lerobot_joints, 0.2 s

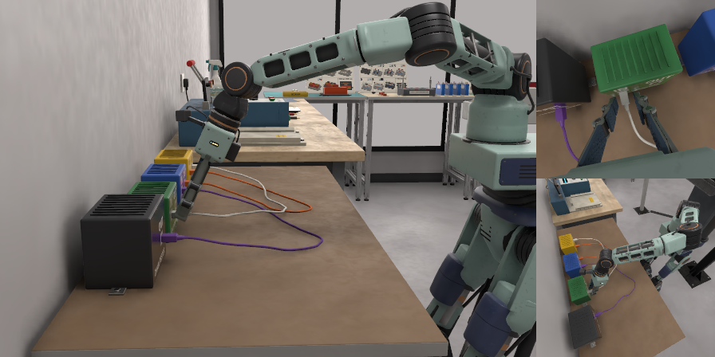R joints 131 -74 112 74 78 50 -24, 734 164 926, 43 0 -90, 0 -100 0, 36. Torso joints 405. Base. Camera 607 1280 1244, -4 -97 -23, -100 4 0
{"j1.pos": 130.9, "j2.pos": -74.2, "j3.pos": 112.4, "j4.pos": 74.3, "j5.pos": 78.2, "j6.pos": 50.2, "j7.pos": -23.9, "grip.pos": 26, "t1.pos": 404.7, "forward.pos": 0.0, "left.pos": 0.0, "turn_left.pos": 0.0}

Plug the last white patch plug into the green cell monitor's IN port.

{"j1.pos": 130.9, "j2.pos": -74.3, "j3.pos": 112.3, "j4.pos": 74.1, "j5.pos": 78.0, "j6.pos": 50.4, "j7.pos": -23.7, "grip.pos": 29, "t1.pos": 404.7, "forward.pos": 0.0, "left.pos": 0.0, "turn_left.pos": 0.0}
